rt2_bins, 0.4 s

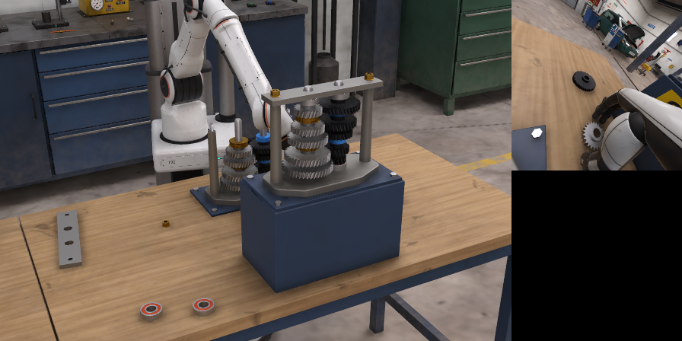R 603 328 821, 0 0 -100, 45 89 0, 77, tips 22 17 176, 34 116 178, 9 116 178, -14 57 93, -30 55 84. Base. Camera 2159 -73 1676, -90 13 -43, 16 99 -2

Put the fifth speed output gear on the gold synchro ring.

0 128 129 129 128 128 128 156 128 138 128 127 117 128 128 118 128 128 128 128 128 128 128 128 128 128
